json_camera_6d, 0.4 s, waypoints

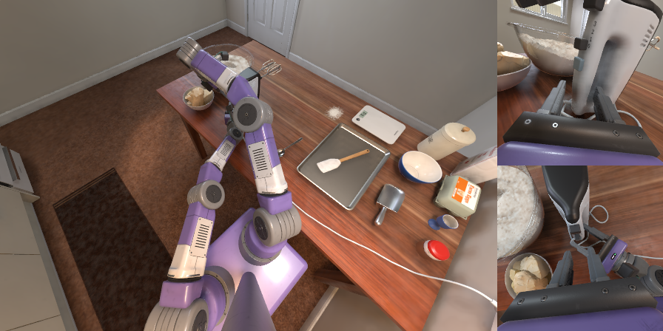R -108 -326 763, 35 15 93, 67 66 -35, 29. L -62 -307 880, 3 -83 55, 100 3 -1, 53. Camera 690, 0 -48 -88
{"right": {"position": [-0.108, -0.326, 0.763], "rotation": [0.659, -0.741, -0.131, 0.667, 0.656, -0.354], "gripper": 0.029}, "left": {"position": [-0.062, -0.307, 0.880], "rotation": [0.004, -0.553, -0.833, 1.000, 0.026, -0.012], "gripper": 0.053}}

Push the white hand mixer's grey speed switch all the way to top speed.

{"right": {"position": [-0.108, -0.327, 0.763], "rotation": [0.659, -0.739, -0.138, 0.664, 0.658, -0.355], "gripper": 0.029}, "left": {"position": [-0.062, -0.307, 0.880], "rotation": [0.004, -0.563, -0.826, 1.000, 0.024, -0.012], "gripper": 0.011}}
